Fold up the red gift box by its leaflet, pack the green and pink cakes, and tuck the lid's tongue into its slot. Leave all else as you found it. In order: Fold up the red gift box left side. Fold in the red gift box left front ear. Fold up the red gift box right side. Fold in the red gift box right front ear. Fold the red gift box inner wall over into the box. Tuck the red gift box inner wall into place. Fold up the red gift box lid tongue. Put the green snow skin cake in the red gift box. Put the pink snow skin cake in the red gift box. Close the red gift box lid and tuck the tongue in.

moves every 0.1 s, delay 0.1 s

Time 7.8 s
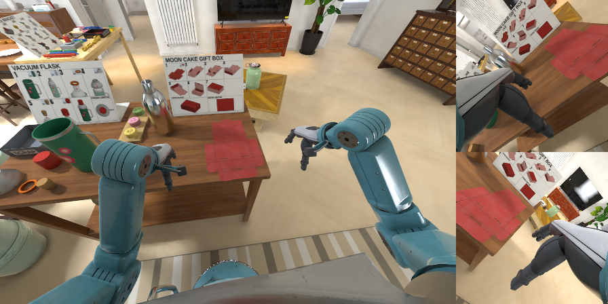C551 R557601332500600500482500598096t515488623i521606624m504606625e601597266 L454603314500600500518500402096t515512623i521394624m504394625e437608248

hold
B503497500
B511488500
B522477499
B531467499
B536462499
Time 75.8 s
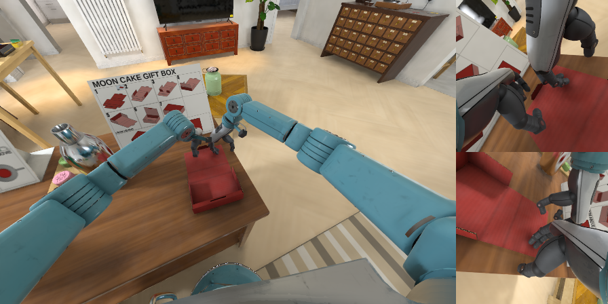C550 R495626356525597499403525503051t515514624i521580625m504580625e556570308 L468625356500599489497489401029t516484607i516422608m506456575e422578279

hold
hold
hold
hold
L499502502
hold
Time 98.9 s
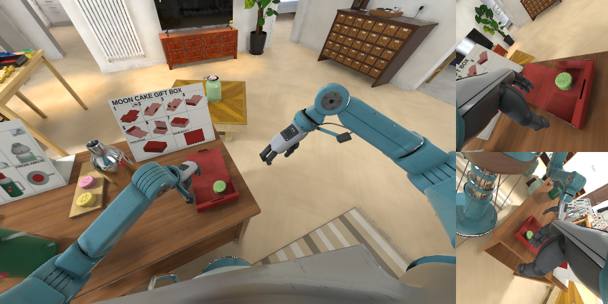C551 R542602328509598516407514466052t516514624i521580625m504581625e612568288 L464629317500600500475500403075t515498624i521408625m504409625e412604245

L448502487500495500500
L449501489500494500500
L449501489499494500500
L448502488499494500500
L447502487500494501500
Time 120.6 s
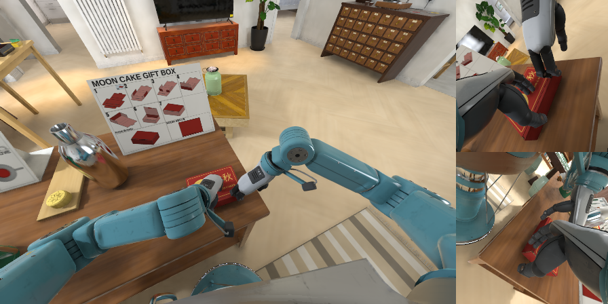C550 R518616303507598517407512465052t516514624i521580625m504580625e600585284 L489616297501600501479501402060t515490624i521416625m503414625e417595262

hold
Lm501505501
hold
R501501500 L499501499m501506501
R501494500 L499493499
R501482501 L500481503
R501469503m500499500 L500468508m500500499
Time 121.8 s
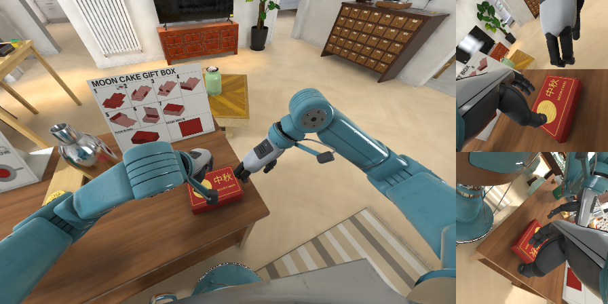C551 R521595309509598516407514465052t516514624i521580625m504581626e598577292 L480595306500600500479500402058t515490624i521417625m504417625e414584271

R503493506 L486493507t501500500
hold
hold
hold
R500500500
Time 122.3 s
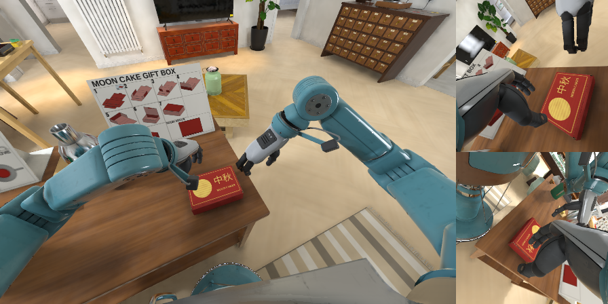C551 R522592312509598516407514466052t516514624i521580625m504580626e598574294 L475592308500600499479499402058t515490624i521417625m504417625e406578271

L500501500
hold
hold
hold
hold
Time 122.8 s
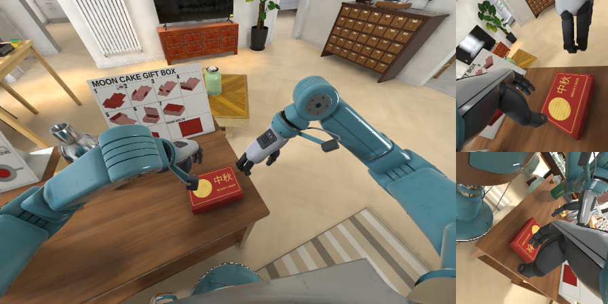C551 R522592312509598516407514466052t516514624i521580625m504580626e598574294 L474593308500600499479499402058t515490624i521417625m504417625e406578271

done
